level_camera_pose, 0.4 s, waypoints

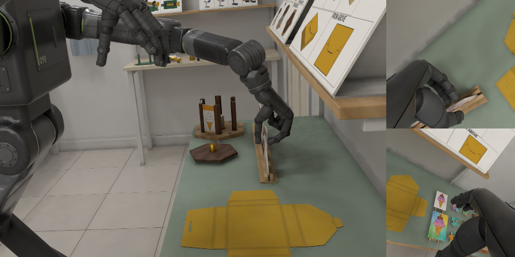R -111 97 698, 0 100 0, 94 0 -33, 96, tips 15 -12 123, 21 106 124, 4 106 125, -13 107 122, -28 104 102. L 164 379 999, -26 97 2, -96 -26 8, 14, tips 15 -16 124, 20 -45 119, 4 -47 118, -9 -38 59, -21 -38 54. Camera 1259, -3 31 95, 100 9 0
R472524424500600500594500467096t500500500i500500500m500500500r500500500l500500500 L541595500474597502404474508014t500500500i500500500m500500500r500500500l500500500

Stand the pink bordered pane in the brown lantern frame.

L541596500474597502404474508015l500500501
